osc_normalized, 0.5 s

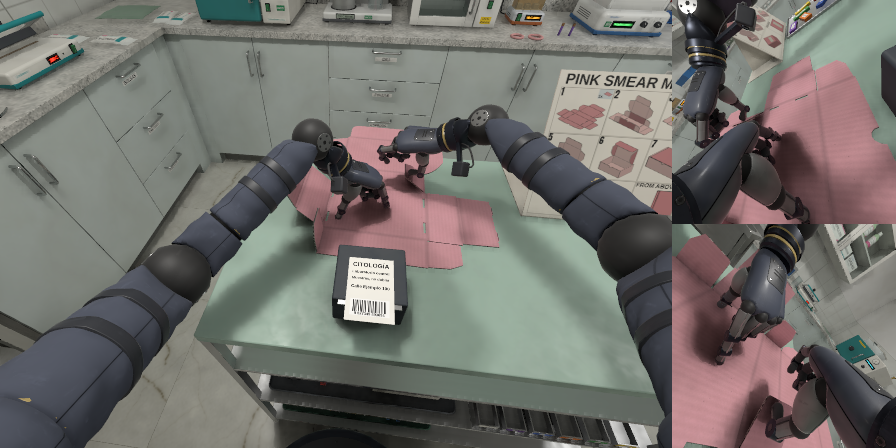R 711 -149 916, 29 16 -94, 30 92 25, 31, tips 19 15 107, 16 79 108, 6 44 74, -10 40 66, -21 39 60. L 605 -63 883, 1 0 -100, -29 96 -1, 72, tips 15 13 123, 15 -104 124, 6 -44 73, -10 -41 64, -22 -39 58. Base. Head 0 49. Camera 124 0 1380, 66 0 -75, 0 -100 0

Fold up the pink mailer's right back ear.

[0.027, 0.066, -0.164, 0.000, 0.000, 0.000, 0.35, -0.015, -0.005, 0.002, 0.000, 0.000, 0.000, 0.000, 0.000, 0.000, 0.000, 0.000, 0.000, 0.000, 0.000, 0.000, 0.000, 0.000, 0.000, 0.000, 0.000, 0.000, -0.41, 0.000, 0.000, 0.000, 0.000, 0.000, 0.000, 0.000, 0.000, 0.000, 0.000, 0.000, 0.000, 0.000, 0.000, 0.000, 0.000, 0.000, 0.000, 0.000, 0.000]
